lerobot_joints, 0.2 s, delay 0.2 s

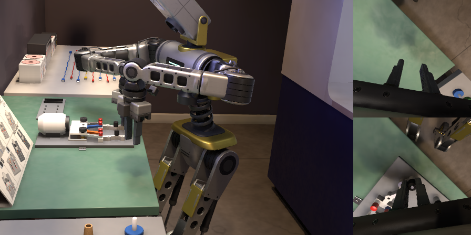R joints 78 31 -86 136 -99 96 72, 261 -77 944, 0 0 -100, -52 85 0, 16. L joints 106 58 -98 108 -80 92 -126, 420 260 1033, 0 0 -100, -9 100 0, 35. Torso joints 426. Base. Camera 1033 1367 1547, -54 -78 -33, -83 55 7
{"right_j1.pos": 78.4, "right_j2.pos": 31.4, "right_j3.pos": -86.2, "right_j4.pos": 135.7, "right_j5.pos": -98.6, "right_j6.pos": 95.5, "right_j7.pos": 72.3, "right_grip.pos": 15, "left_j1.pos": 106.0, "left_j2.pos": 58.5, "left_j3.pos": -98.2, "left_j4.pos": 108.0, "left_j5.pos": -80.3, "left_j6.pos": 92.5, "left_j7.pos": -125.9, "left_grip.pos": 32, "t1.pos": 425.7, "forward.pos": 0.0, "left.pos": 0.0, "turn_left.pos": 0.0}

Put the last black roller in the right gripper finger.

{"right_j1.pos": 78.4, "right_j2.pos": 31.5, "right_j3.pos": -86.1, "right_j4.pos": 135.7, "right_j5.pos": -98.6, "right_j6.pos": 95.5, "right_j7.pos": 72.3, "right_grip.pos": 30, "left_j1.pos": 106.0, "left_j2.pos": 58.5, "left_j3.pos": -98.2, "left_j4.pos": 107.9, "left_j5.pos": -80.3, "left_j6.pos": 92.5, "left_j7.pos": -125.9, "left_grip.pos": 32, "t1.pos": 425.5, "forward.pos": -0.1, "left.pos": 0.0, "turn_left.pos": 0.0}
